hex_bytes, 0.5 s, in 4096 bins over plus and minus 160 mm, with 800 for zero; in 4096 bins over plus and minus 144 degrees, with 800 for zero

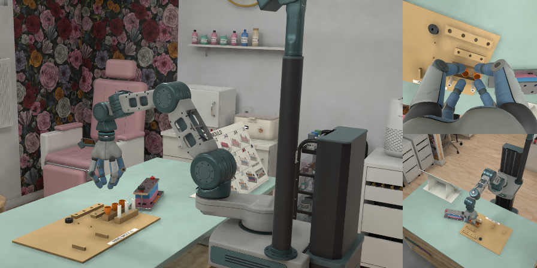R -325 544 1756, 0 100 0, 83 0 56, 34, tips 0 -26 157, 26 0 157, 0 27 157, -26 0 157. Base. Camera 1522, 1 20 98, 100 -3 0

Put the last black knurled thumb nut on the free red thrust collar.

7FE42B8A48028015A0C9A800800800800800800800800800800800800800800800
